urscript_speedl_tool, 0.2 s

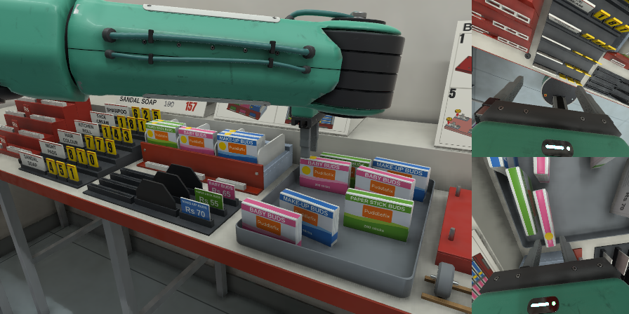R 158 305 779, 0 100 1, -52 1 -85, 38. L -583 124 995, 0 100 0, 95 0 -33, 110. Base. Camera 1226, -2 38 93, 100 5 0

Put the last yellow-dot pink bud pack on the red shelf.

speedl(in_tool([-0.001, -0.002, 0.004, 0.02, -0.01, -0.03]), a=5) # right
rq_move(167) # right
speedl(in_tool([0.000, 0.000, 0.000, 0.00, 0.00, 0.00]), a=5) # left
rq_move(0) # left
set_base([0.000, 0.000, 0.00])
